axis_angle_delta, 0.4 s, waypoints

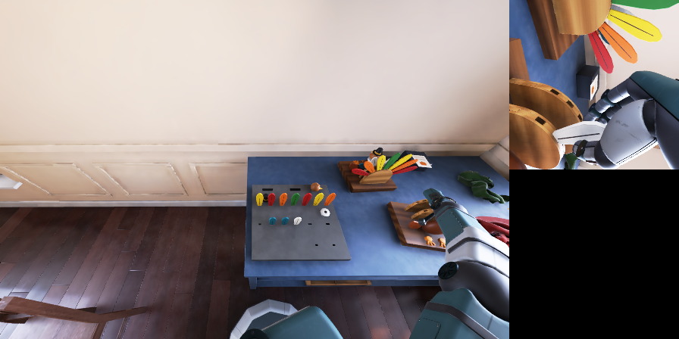R 847 313 184, 70 -27 -66, 39 92 4, 23, tips 16 28 124, 21 65 126, 4 65 125. Base. Head 70 50. Camera -34 245 855, 22 60 -77, 94 -34 0

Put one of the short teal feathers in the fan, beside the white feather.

position: -1.0 0.5 1.8; rotation: -0.46 -0.28 -0.84 0.1; gripper: 2.3; thumb: 0.0 0.0 0.0; index: 0.0 0.0 0.0; middle: 0.0 0.0 0.0
base: 0.0 0.0 0.0
head: -0.2 0.0
